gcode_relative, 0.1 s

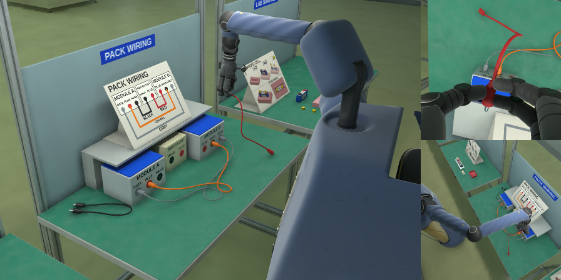R 716 -895 328, 7 -8 -99, -2 100 -8, 9, tips 0 -18 160, 15 12 160, -15 14 162. Base. Camera -50 917 1124, 38 -80 -47, -90 -43 1

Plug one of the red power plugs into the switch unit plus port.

G91 G1 X4.5 Y21.7 Z-4.4 A-0.9 B0.2 C0.3 S0.0
